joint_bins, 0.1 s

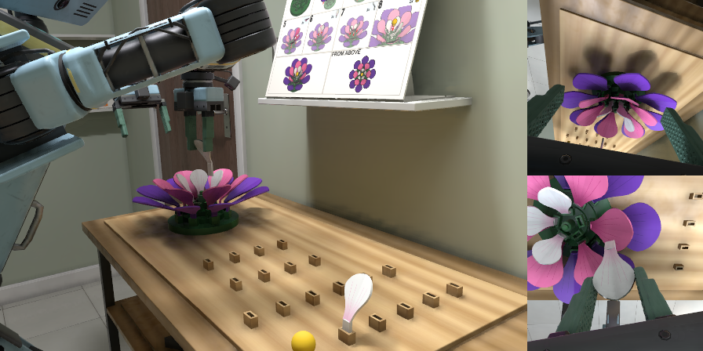R joints 139 30 -96 113 110 -89 -112, 416 -97 213, -5 -3 -100, 25 -97 1, 43. L joints 107 64 -59 127 108 -85 -21, 401 203 225, 2 -44 -90, 100 8 -2, 110. Torso joints 378. Base. Camera 3 -1014 351, 52 83 -21, 84 -53 -4

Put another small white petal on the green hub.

125 117 127 123 125 129 109 77 129 128 128 128 129 128 128 255 127 128 128 128
